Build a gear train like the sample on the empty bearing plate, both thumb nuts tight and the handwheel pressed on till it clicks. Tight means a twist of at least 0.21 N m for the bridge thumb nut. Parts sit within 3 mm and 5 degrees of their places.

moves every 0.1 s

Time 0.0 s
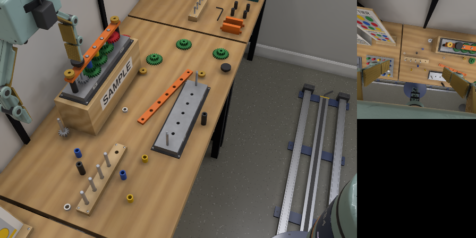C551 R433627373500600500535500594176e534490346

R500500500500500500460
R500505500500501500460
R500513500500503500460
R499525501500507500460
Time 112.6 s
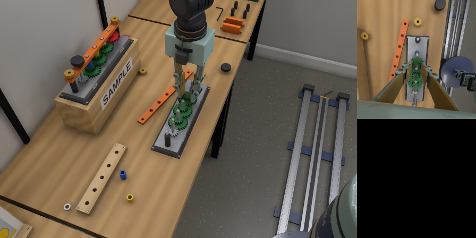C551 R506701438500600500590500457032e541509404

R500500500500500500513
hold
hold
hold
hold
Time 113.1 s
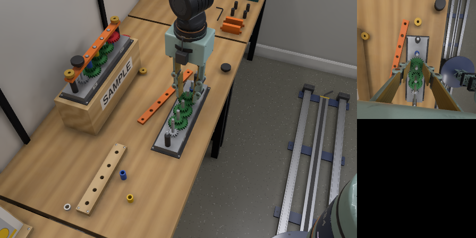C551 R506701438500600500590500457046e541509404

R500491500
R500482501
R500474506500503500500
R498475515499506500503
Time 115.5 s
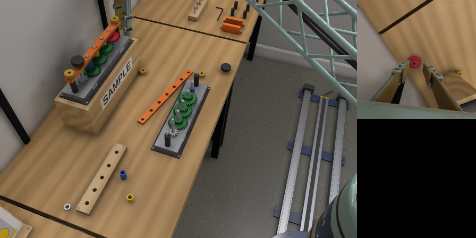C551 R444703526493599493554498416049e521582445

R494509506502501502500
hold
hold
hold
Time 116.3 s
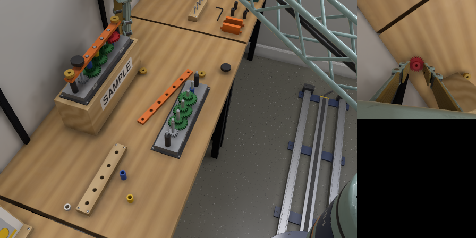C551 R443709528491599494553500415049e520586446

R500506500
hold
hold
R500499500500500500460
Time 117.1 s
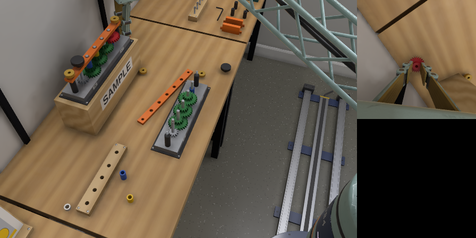C551 R443710528491599494553500415028e520586446

R500500500
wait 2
R502492500500499500500
R505483499500498500500
R514473495500494500500
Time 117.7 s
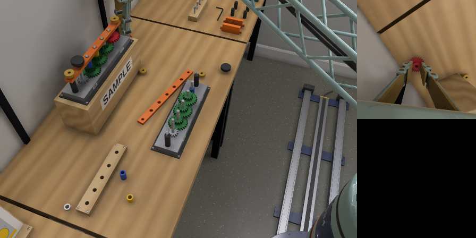C551 R444707528491599494554500416028e521583446

R524470489500490500500
R532470479499488500500
R535472471499488499500
R536478466499489498500
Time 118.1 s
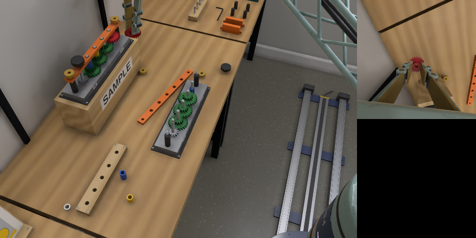C551 R456695520490599495567503426028e529559441

R536481463498490497500
R535484461498491498500
R534486460497492498500
R534488459497492498500
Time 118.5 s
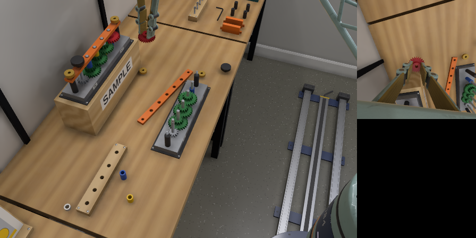C551 R471688503491599494576503435028e537536432

R533490458498493497500
R532491457498493497500
R531491456498493498500
R531494457497494498500
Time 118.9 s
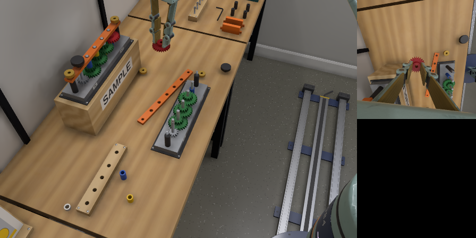C551 R485684485492600494583503444028e545520422

R531495456497494498500
R531496456497494498500
R530497456498495498500
R529499456498495498500
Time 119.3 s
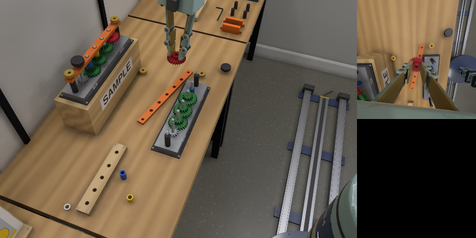C551 R499682467493599493587503450028e551508412

R528502458498495498500
R525506464498496498500
R518509472498497498500
R510512483
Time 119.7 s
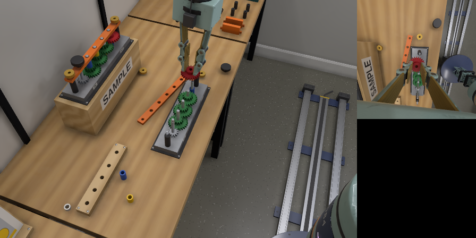C551 R509684452494600493589502455028e555502406

R504512493498499499500
R500508499
hold
hold
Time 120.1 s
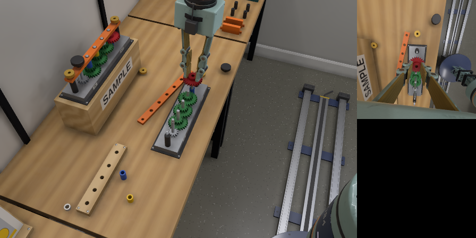C551 R510688449495599490590500457028e553504408

hold
R500505500
R500509501
R500514501
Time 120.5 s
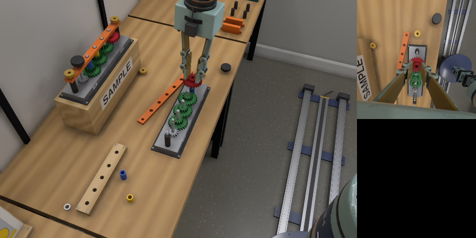C551 R510690449495599490590500457028e552505409

R500515500
R500515500
R500513500
R500510500
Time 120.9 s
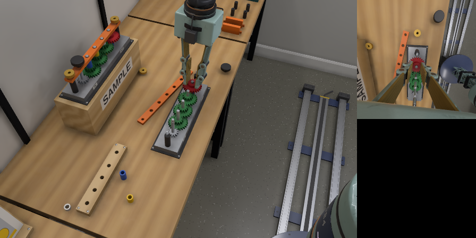C551 R510697449495599490590500457028e550509412

R500508500
hold
R500501500
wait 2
R500501500500500500515
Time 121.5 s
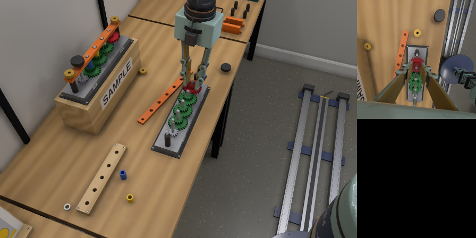C551 R510698449495599491590500457028e549510413

R500501500500500500514
hold
hold
hold
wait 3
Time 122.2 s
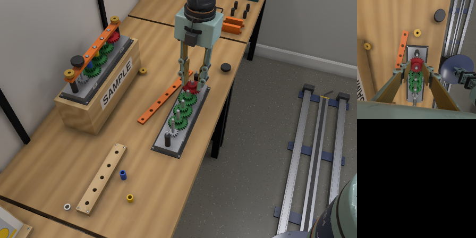C551 R510698449495599491590500457043e549510413

R500492500
R500483500
R499473498
R497469496500500500487
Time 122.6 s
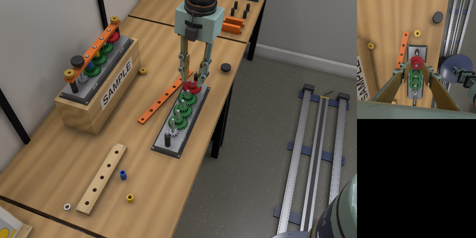C551 R510692449495599491590501457043e552506410

R491472486500499499500
R483479475
R476489464501499499500
R473495458501499499500
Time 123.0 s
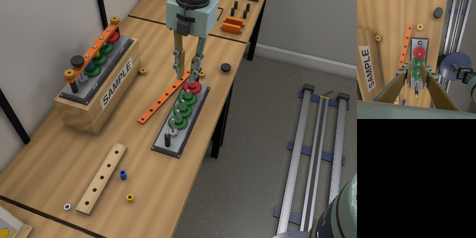C551 R504682439496600492591500458030e551499399

R471501456501498499500
R470504457
R472507456500498500500
R472509457501499500500
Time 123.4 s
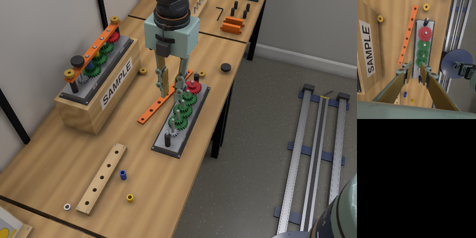C551 R492684421498600495592500460030e541498387

R471510457501499500500
R472511458500498500500
R472512458
R472514457500499501500
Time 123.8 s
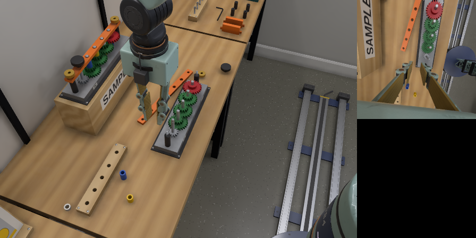C551 R481688405500600497592499461030e530501376

R473515457500499501500
R472515458500498501500
R473517459500498501500
R474518460500499501500
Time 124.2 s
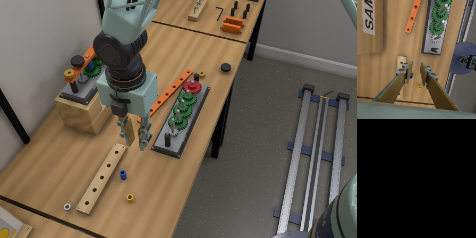C551 R468695384500600499593500464030e518506365

R476517465500499501500
R481516471
R487513480499499501500
R492511489
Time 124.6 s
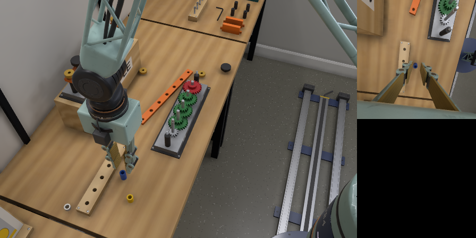C551 R460702371501600501594500465030e509511356

R496506496
hold
hold
R500500500
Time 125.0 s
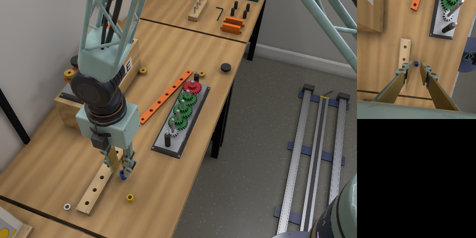C551 R459703370500600500594500465030e508512356

R500501500500500500500
R500505500
R500511500
R500515500
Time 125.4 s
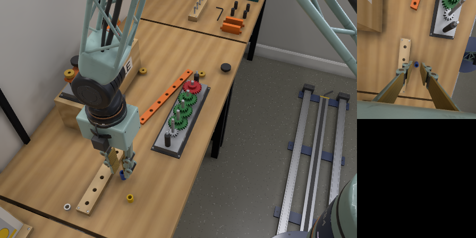C551 R459705370500600500594500465030e507514357

R500516500
R500513500
R500510500
hold
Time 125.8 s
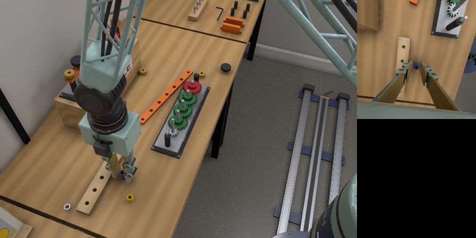C551 R459711370500600500594500465030e503518358

R500502500
hold
R500500500500500500471
hold
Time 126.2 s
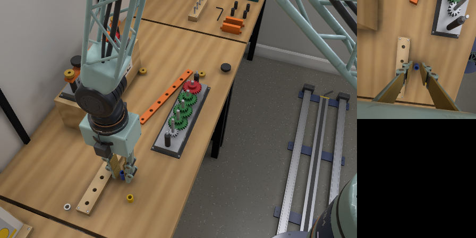C551 R459712370500600500594500465030e503518358

hold
hold
hold
hold
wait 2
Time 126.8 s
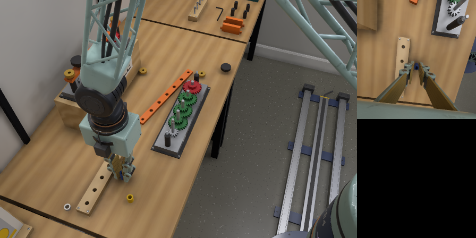C551 R459712370500600500594500465017e503518358

R500493500
R501484501
R505474505
R509470511
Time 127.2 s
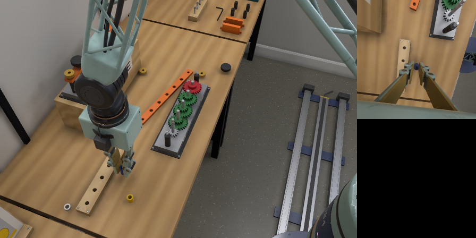C551 R460704372499600500594501465017e507514357

R518470521
R525472529
R529477535
R531480536
